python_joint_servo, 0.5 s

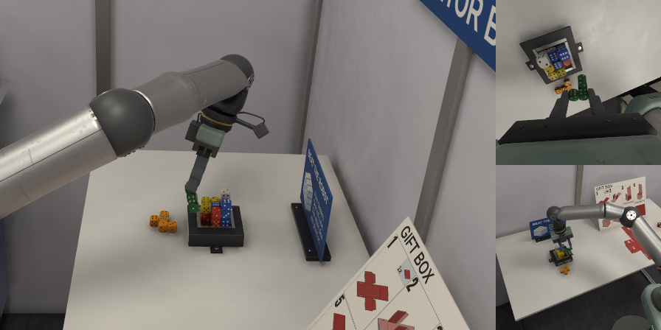R joints 59 62 60 62 -41 98 -106, 532 -315 126, -28 20 -94, -96 -15 25, 37. Torso joints 522. Base. Camera -645 -651 843, 86 17 -48, 24 -97 9
arm.servo_j([1.033, 1.080, 1.039, 1.085, -0.718, 1.709, -1.845])
arm.gripper.move(0.037)
torso.move(0.522)
base.move(0.000, 0.000, 0.000)

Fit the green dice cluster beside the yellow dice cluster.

arm.servo_j([1.016, 1.215, 1.115, 0.777, -0.635, 1.861, -2.175])
arm.gripper.move(0.030)
